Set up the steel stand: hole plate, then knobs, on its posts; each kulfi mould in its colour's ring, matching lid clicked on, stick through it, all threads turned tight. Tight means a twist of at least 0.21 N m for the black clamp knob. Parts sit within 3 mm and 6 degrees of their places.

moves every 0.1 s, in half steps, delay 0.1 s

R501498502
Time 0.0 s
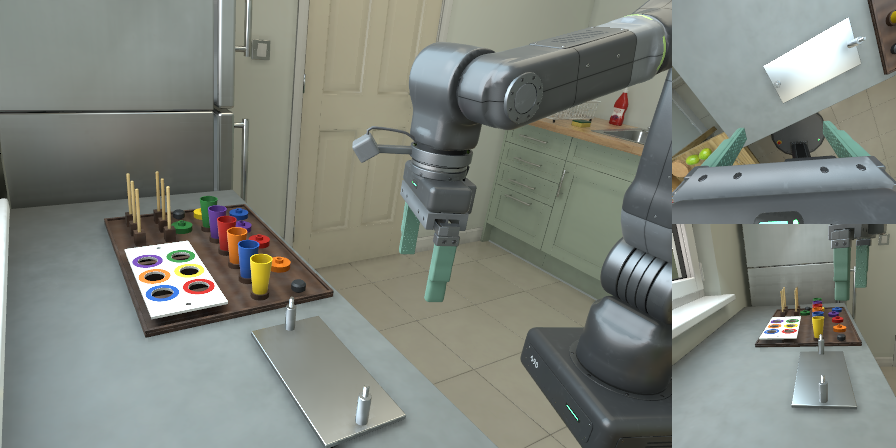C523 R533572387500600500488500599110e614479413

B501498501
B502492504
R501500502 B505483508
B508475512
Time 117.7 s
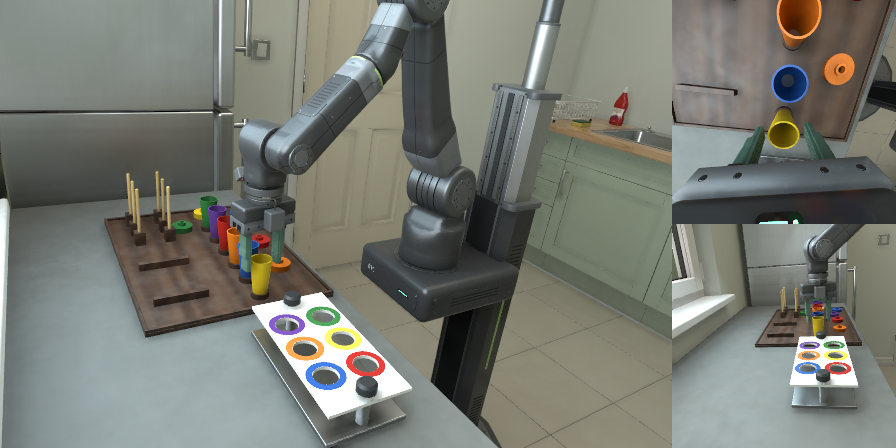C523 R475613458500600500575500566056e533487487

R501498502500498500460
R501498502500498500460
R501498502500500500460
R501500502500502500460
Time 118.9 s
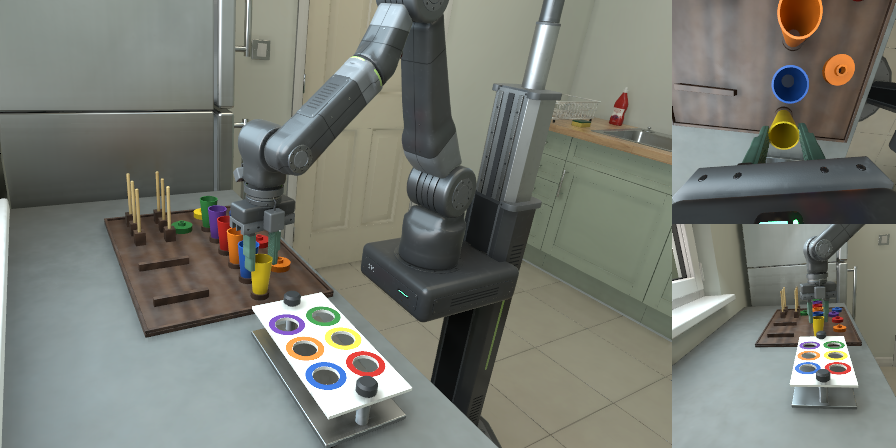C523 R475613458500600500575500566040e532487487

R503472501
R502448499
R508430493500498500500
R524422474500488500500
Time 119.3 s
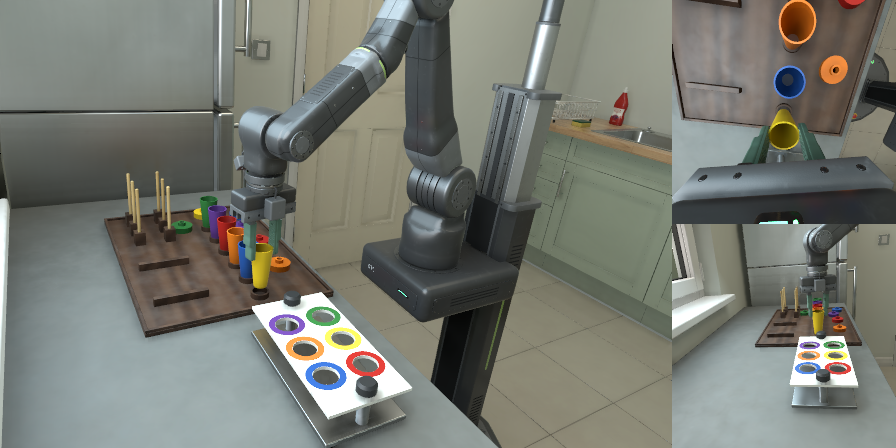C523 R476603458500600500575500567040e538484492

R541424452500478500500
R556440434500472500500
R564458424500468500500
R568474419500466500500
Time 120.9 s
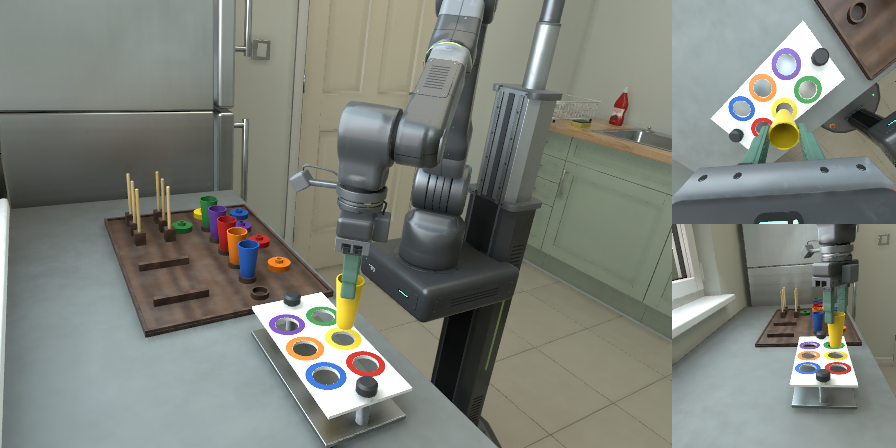C523 R514593411500600500515500599040e554485478

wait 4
R499508503
R500520504
R500536504
R501548502
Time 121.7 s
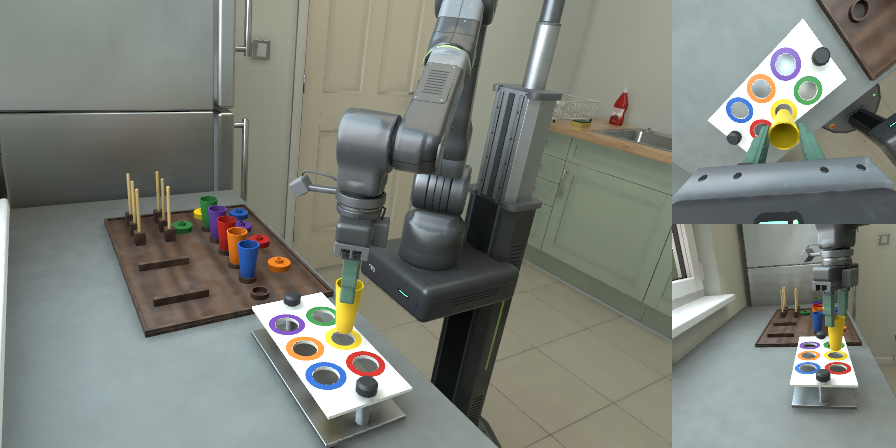C523 R514598411500600500515500599040e553486476

R501554502
R502550503
R500542504
R499532503
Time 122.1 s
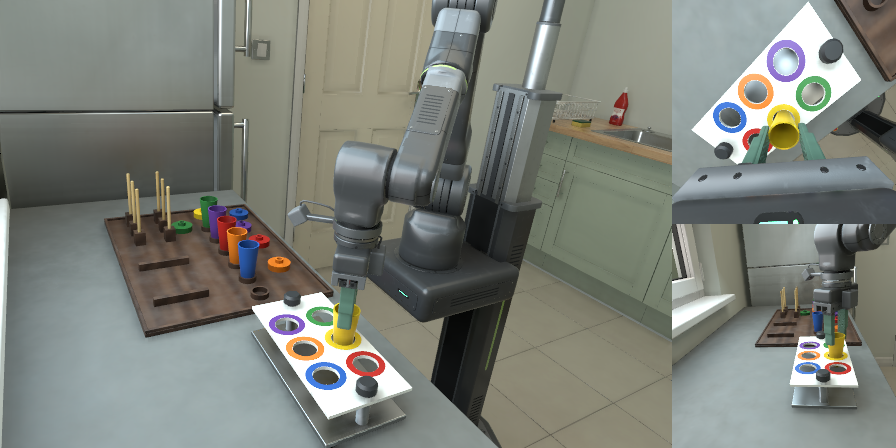C523 R514609411500600500515500599040e552489470

R499520503
R501510502
R501504502
R501502502500500500516
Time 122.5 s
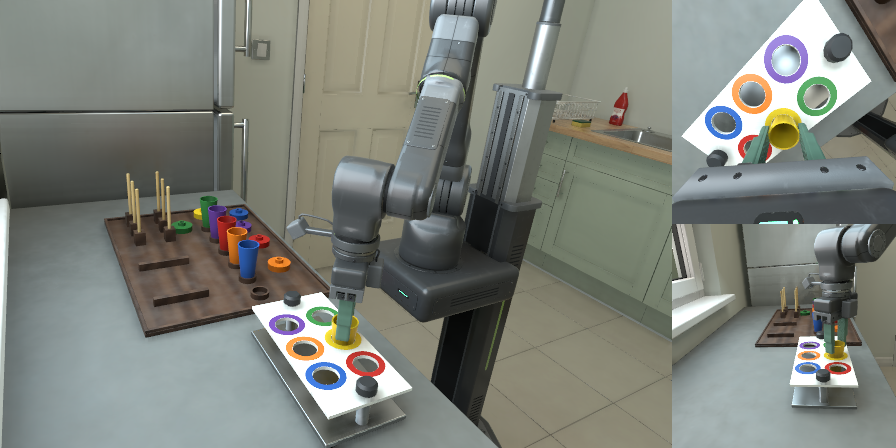C523 R514612411500600500515500599040e551490468

hold
hold
hold
hold
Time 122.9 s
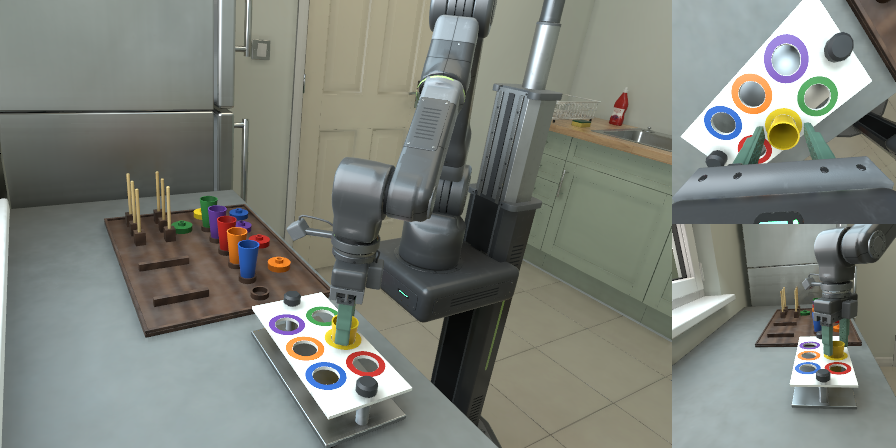C523 R514612411500600500515500599056e551491468

hold
R499486503
R499472505
R494454510
R486442523
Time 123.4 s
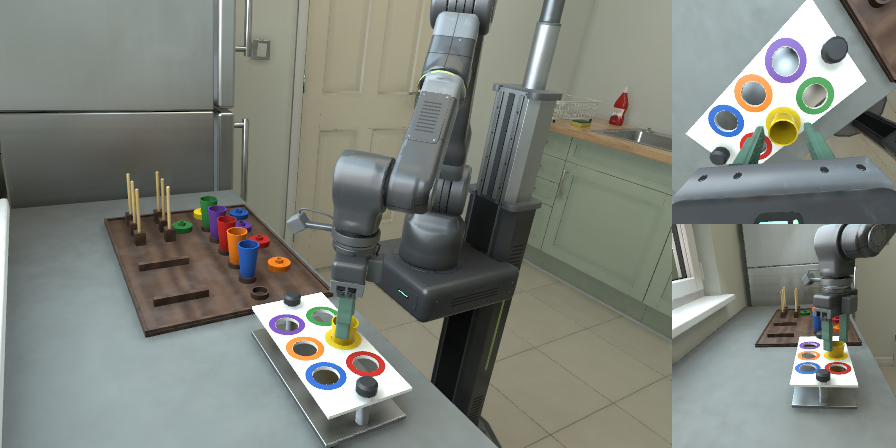C523 R513607412500600500515500599056e552489472

R467444546
R449456570
R438472584
R435482586
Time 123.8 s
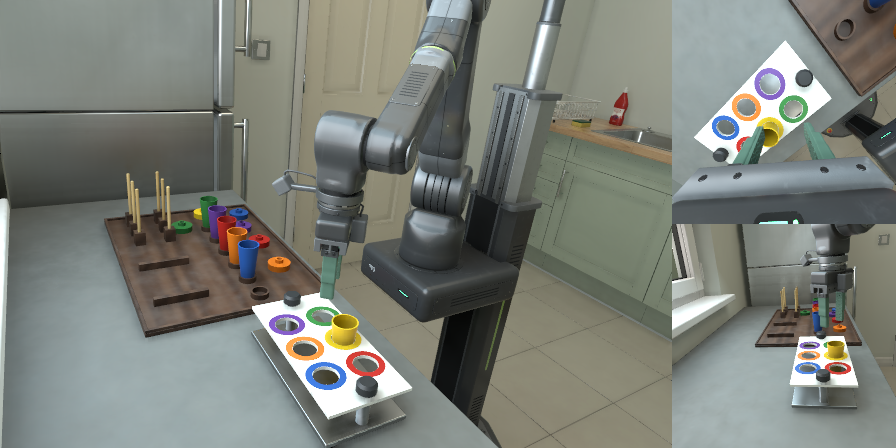C523 R503598425500600500515500599056e550484483

R434490588
R434494588
R434496588
R434496588
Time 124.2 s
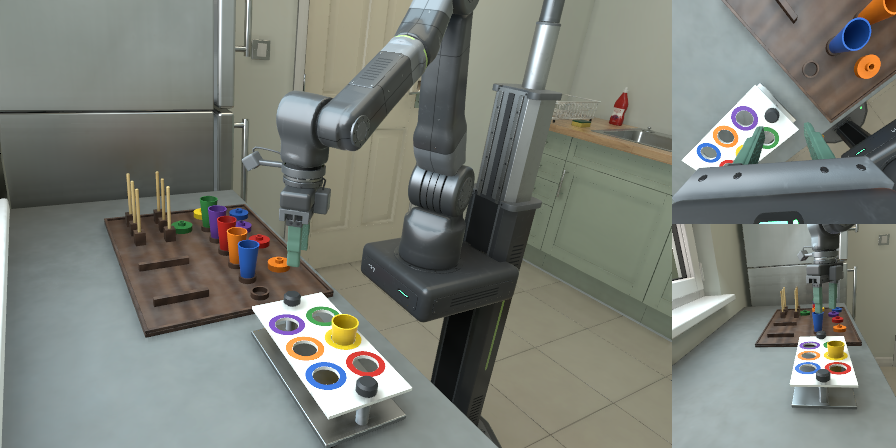C523 R489596444500600499515501599056e546482491

R434496588
R436498587
R438502584
R442508579
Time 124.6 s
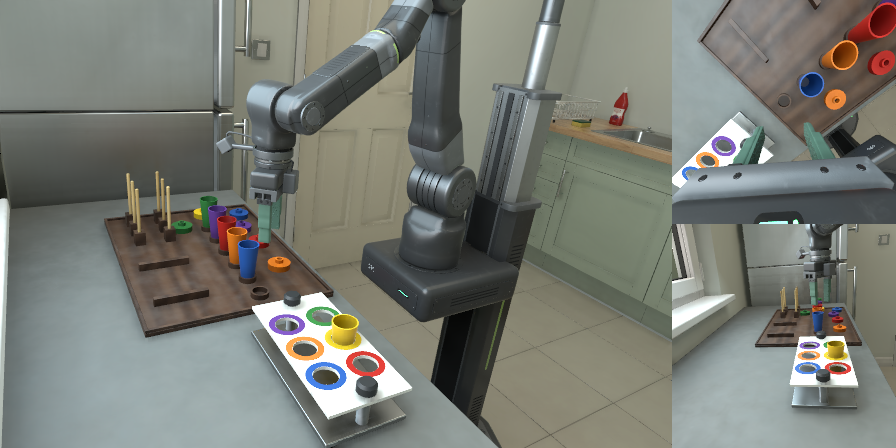C523 R475596462500600499515501599056e541482496

R454516563
R465522547
R480522526
R493518511
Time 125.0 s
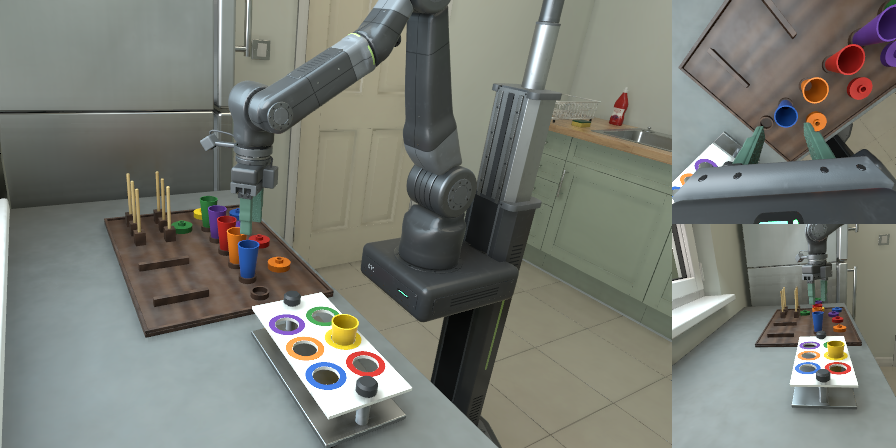C523 R467600473500600500515500599056e535484497

R499510503
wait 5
R503498501
hold
hold
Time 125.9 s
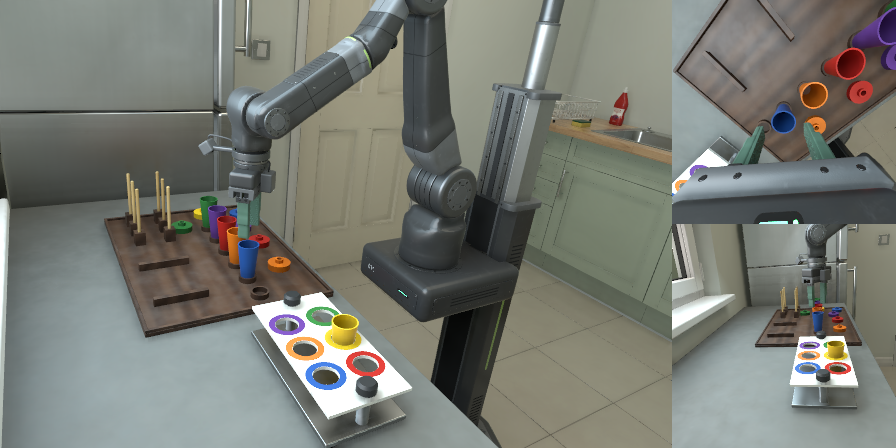C523 R467601473500600500515500599056e534484497

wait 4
R502508499
R502518499
R503530501
R501538502
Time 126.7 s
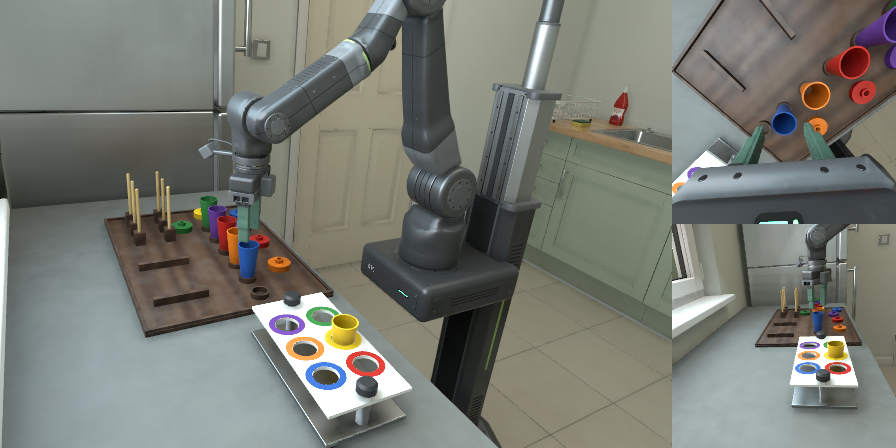C523 R467606473500600500515500599056e532485496

R500538500
R500530500
R503520501
R503510501
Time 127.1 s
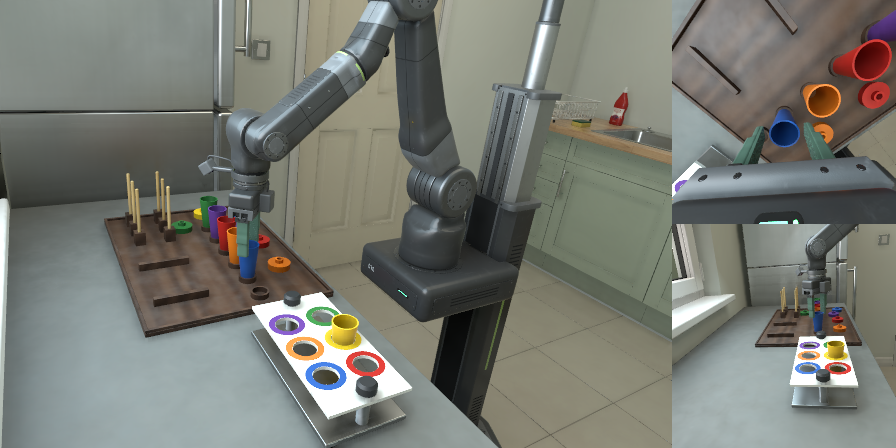C523 R467612473500600500515500599056e528487493

hold
hold
R501500502500500500460
R501500502500500500460
R501500502500500500460
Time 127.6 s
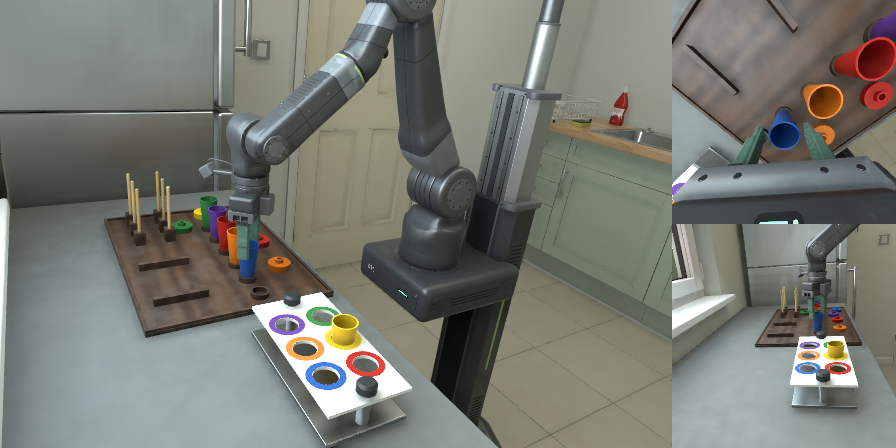C523 R467613473500600500515500599056e528488493

R503498501
R503498501500500500460
R503498501500500500490
R501498502500500500490
R501498502500500500490
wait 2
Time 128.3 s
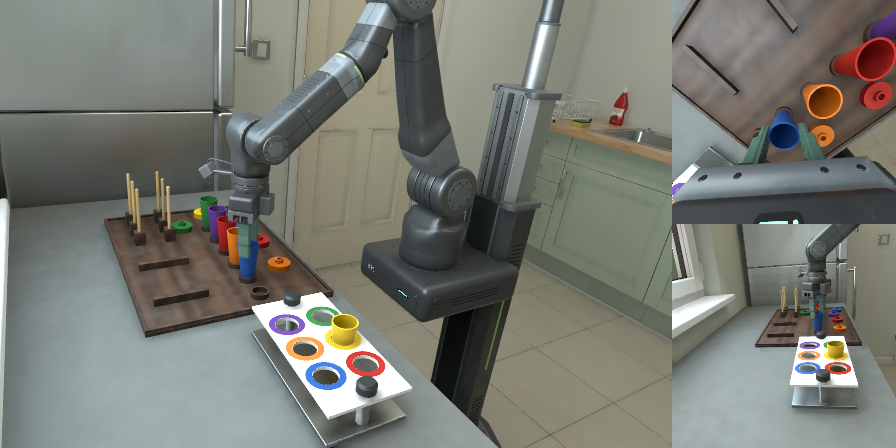C523 R467613473500600500515500599040e528487493

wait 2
R503488501
R502474499
R503452498
R505434492
R518426471500498500500
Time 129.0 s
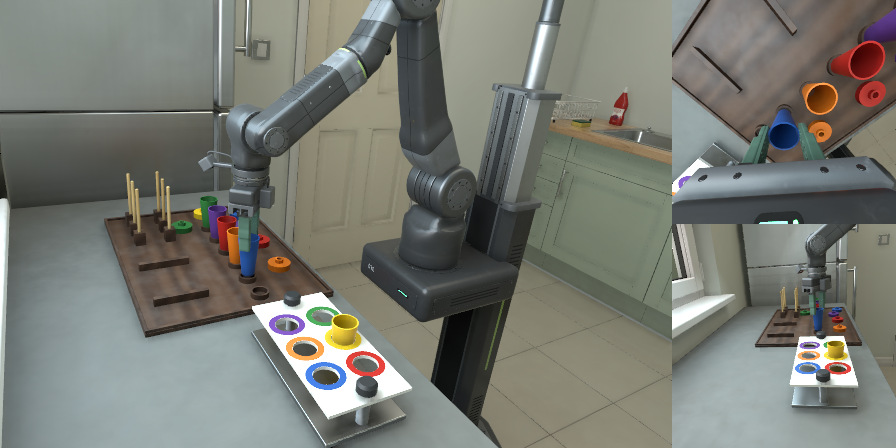C523 R467605472500600500515500599040e534485496

R528428446500496500500
R537440426500496500500
R543456416500494500500
R546470410500494500500
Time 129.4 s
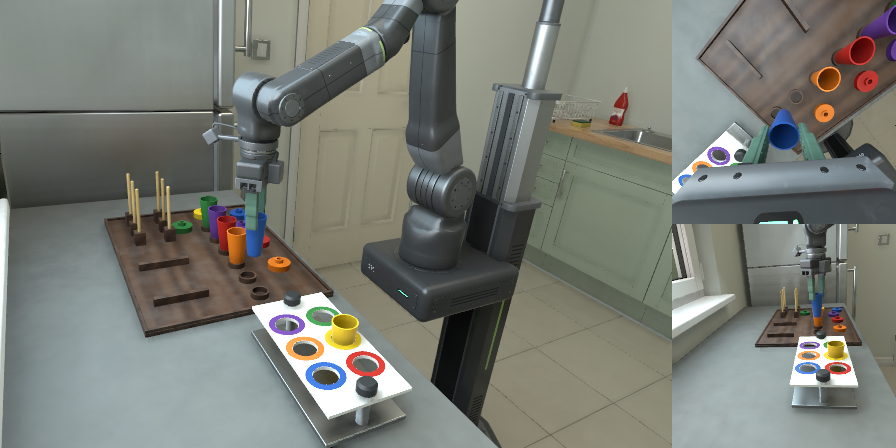C523 R473591459500600500512500599040e542482496

R547478407499494498500
R546484405497494499500
R546488405497494499500
R548490406500494500500
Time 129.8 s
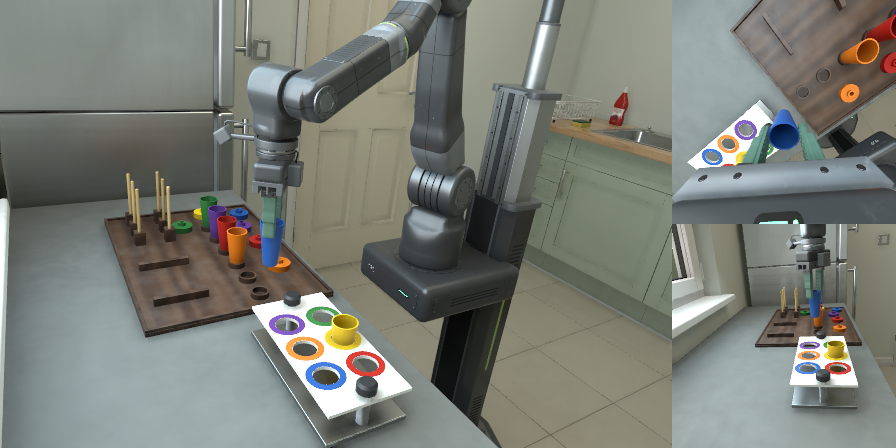C523 R483587439500600500508500600040e546483489

R548490406500494500500
R547490407
R547490407497494499500
R547490407497494499500
